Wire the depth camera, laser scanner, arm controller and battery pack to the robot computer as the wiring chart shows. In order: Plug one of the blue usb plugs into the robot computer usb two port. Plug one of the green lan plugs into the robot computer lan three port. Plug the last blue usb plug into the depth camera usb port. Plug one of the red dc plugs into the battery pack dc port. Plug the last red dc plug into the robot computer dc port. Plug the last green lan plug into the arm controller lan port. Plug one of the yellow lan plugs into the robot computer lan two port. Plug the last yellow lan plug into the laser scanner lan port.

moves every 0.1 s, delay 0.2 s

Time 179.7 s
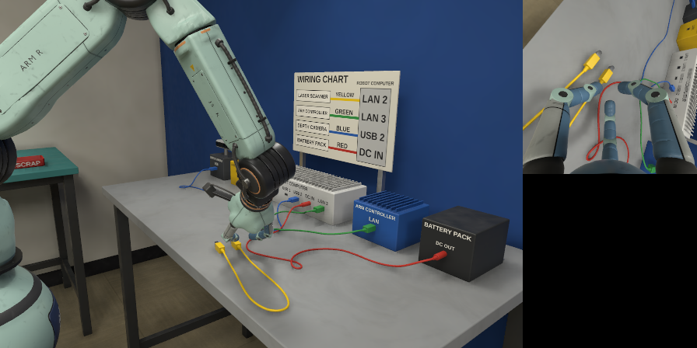C514 R491582449481571568575465557027t500479647i519511647m482511647e455465405

R495513511
R496511507500501500500
R497509505
R499506503
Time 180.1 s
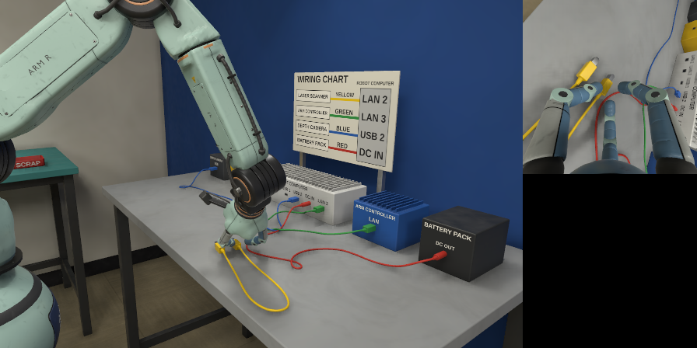C514 R489588455482571568575465556027t500479647i519511647m482511647e457468409

R500503501
hold
Rm497499501
Rt500499500m497499501
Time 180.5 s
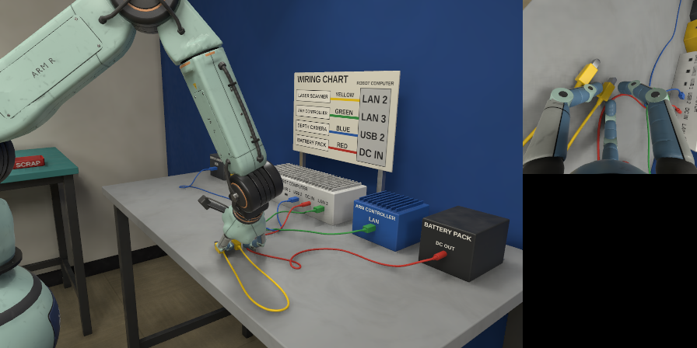C514 R488590457483571568576465555026t500479646i519511647m484511646e458469410

Rt500504500i495497500m502497501
hold
Rt500504501i495497500m503497501
Rt500505500i495497500m503496500
Rt500505500i495497500m503496500
Rt500500499i495497500m499498500
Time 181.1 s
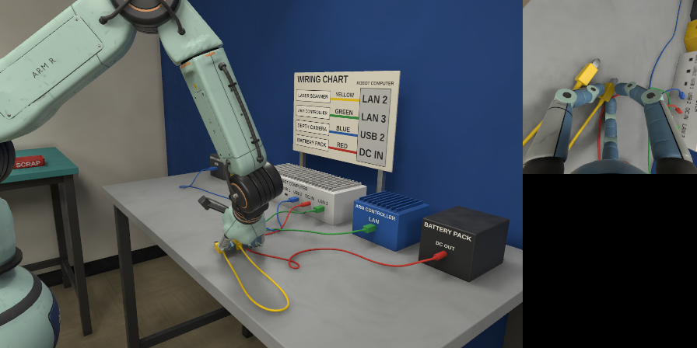C514 R488590457483571568575465555017t500483647i514508647m487510647e458469410

Ri495497499
Rt500500499i495497499
Ri499499499m500498499
Rt500505498i495497497m505495497
